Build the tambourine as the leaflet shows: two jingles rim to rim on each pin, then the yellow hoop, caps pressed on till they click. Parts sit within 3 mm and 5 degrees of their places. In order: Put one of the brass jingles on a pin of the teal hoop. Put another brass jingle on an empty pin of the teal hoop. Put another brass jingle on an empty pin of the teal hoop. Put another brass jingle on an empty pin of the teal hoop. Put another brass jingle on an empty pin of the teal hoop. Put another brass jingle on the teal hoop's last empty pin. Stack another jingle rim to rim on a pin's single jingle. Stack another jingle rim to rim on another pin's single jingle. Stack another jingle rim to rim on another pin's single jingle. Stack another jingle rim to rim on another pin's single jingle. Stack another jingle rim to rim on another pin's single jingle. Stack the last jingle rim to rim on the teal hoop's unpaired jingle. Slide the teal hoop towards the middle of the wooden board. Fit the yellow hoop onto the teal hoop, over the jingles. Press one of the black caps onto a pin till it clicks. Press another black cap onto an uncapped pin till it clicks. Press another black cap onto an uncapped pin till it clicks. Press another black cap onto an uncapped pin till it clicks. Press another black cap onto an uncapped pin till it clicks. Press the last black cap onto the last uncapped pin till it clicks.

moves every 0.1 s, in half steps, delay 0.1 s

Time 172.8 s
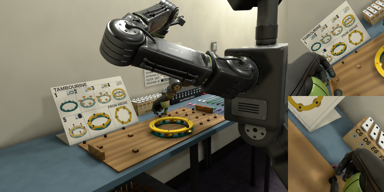C513 R516610573500600500418500557007t518531606i518562608m507543574r490540566l478539560e611544557 L505528469500600500569500428014t518474606i517433607m506457574r490460566l479461560e487502387

Rt500503500i501495500
Rt500501500i500499500
Rt500501499i500498498m500500499r500501499l500501499
Rt501504498i501496497m500500497r500500497l501501498
R502498500t501505497i501494496l501501497
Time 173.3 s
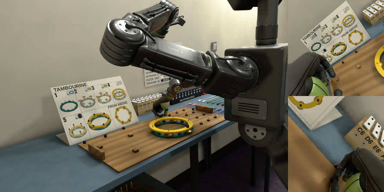C513 R516611573500600500418500557004t517532606i518558608m507543574r490540566l478539559e611544557 L505528469500600500569500428014t518474606i517433607m506457574r490460566l479461560e487502387

R502492500m500500497r500500497
R502482498t500505498i501493497m500500497r500500497l501500498
R506452489m500500497r500500497l500500498
R514428475m500500497r500500497l500500498
R530434450m500500497r500500497l500500498e531462513
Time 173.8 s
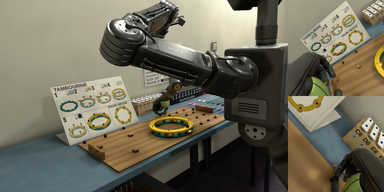C513 R517607572500600500418500557002t518534606i519558608m507543569r490540561l479540556e612542558 L505529469500600500569500428014t518474606i517433607m506457574r490460566l479461560e487502387

R545456426
R553480412m500500497r500501497l500501498
R554496410
R548508419
R538514435m500501498r500501499l500501498e512508502
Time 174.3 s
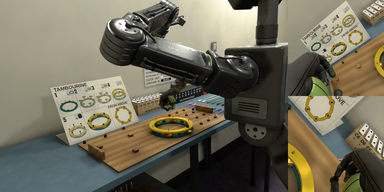C513 R528597553500600501418499557002t518534606i519558608m507544565r490541558l478541553e621537561 L505528469500600500569500428014t518474606i517433607m506457574r490460566l479461560e487502387

R522512462e500498500
Re498496500
Rr499501499
hold
hold
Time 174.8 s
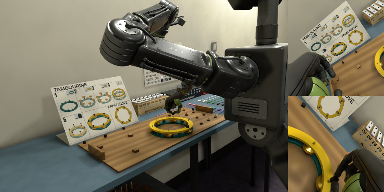C513 R533599544500600500418500557003t518534606i519558608m507545563r490542556l478542551e623538561 L505529469500600500569500428014t518474606i517433607m506457574r490460566l479461560e487502387

R502502500
R502506498
R502508498
R502508500
R502510500
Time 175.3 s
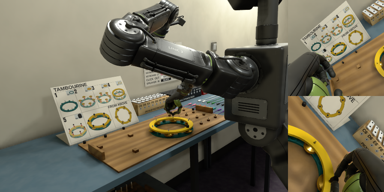C513 R533601544500600500418500557003t518534606i519558608m507545563r490542556l478542551e623539561 L505528469500600500569500428014t518474606i517433607m506457574r490460566l479461560e487502387

R502510500
hold
hold
hold
Rt500509495i502490494m500500501r500501501l500500501
R502500500t501515492i503485490
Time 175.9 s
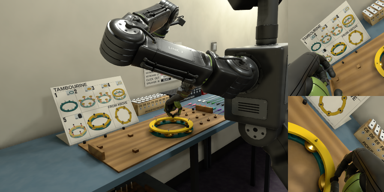C513 R533603544500600500418500557003t518534606i519558608m507545563r490542556l478542551e622540561 L505528469500600500569500428014t518474606i517433607m506457574r490460566l479461560e487502387

R502504500i503484490r500501500
R502510498t501516491i503483489m500500499l501500500
R502512498
R502514500
hold
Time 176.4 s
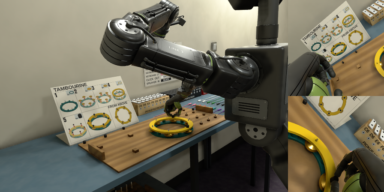C513 R533603544500600500418500557002t518534606i519558608m507545563r490543556l478542551e622541561 L505528469500600500569500428014t518474606i517433607m506457574r490460566l479461560e487502387

hold
R502506500
R502498500
R502492500
R502486500
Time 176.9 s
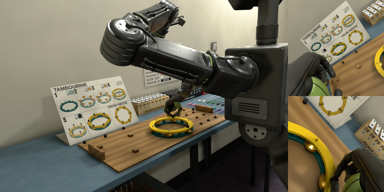C513 R533603544500600500418500557002t518534606i519557608m507545563r490543556l478542551e622540561 L505529469500600500569500428014t518474606i517433607m506457574r490460566l479461560e487502387

hold
R502490498
hold
hold
hold
R502502498t501510495i502489494
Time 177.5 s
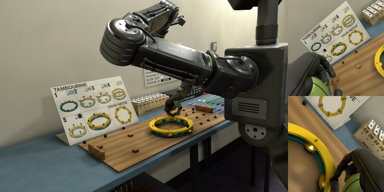C513 R532602544500600500418500557002t518534606i519557608m507545563r490543556l478542551e622540561 L505528469500600500569500428014t518474606i517433607m506457574r490460566l479461560e487502387

R502508498t500502499i500498499
Rt500498500i499502500
R502500500t500496501i499504500
Rt499492500i498509499m500500502r500499501l500499501
R502498502t499490500i498510499m500499506r500498504l500498504
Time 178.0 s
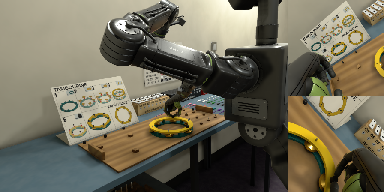C513 R532603544500600500418500557007t518531607i519560608m507545563r490543556l478542551e622541561 L505528469500600500569500428014t518474606i517433607m506457574r490460566l479461560e487502387

R502484500t499496499i498507499m500500507r500499504l500499503
R507472503i499502500m500500506r500499503l501498503
R522468525500508500500m500500506r500498504l501499504
R541474552500516500500t500501500l501499504e546482509
R554482572500518500500r500499503e560482508
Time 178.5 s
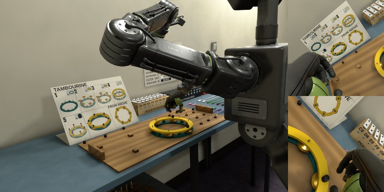C513 R535598548500600500420500560016t517525606i517568608m507544572r490540562l479539557e625539561 L505529469500600500569500428014t518474606i517433607m506457574r490460566l479461560e487502387

R562494579500520500500r500500502l500500502e566490505
R564498583500522500500e563496502
R562498581500522500500r500500502e557496499
R562498581500522500500m499500501r500501501e556498497
R560498581500520500500e552496496
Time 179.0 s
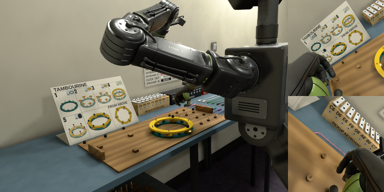C513 R551597570500600500433500574015t517526606i517568608m507544574r490540565l478539559e642536562 L505528469500600500569500428014t518474606i517433607m506457574r490460566l479461560e487502387

R562500581500520500500e548494494
R562498581502522500500
R562508579502522500500
R554522570500520500500
R538540548500518500500
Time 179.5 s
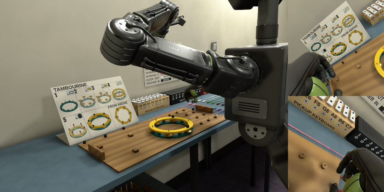C513 R567599592500600500449500586015t517526606i517568608m506544574r490540566l478539559e654535561 L505528469500600500569500428014t518474606i517433607m506457574r490460566l479461560e487502387

R523550527500516500500
R508534509
hold
hold
R502498498502500500500t499501500
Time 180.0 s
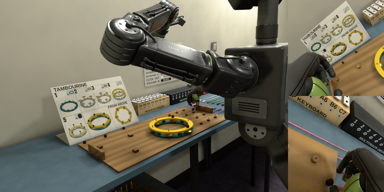C513 R571607597500600499456500590015t518526606i517568608m506544574r490540566l478539559e655539560 L505528470500600500569500428014t518474606i517433607m506457574r490460566l479461560e487502387

hold
hold
hold
hold
R501508496t500505500i501495500
R501518494
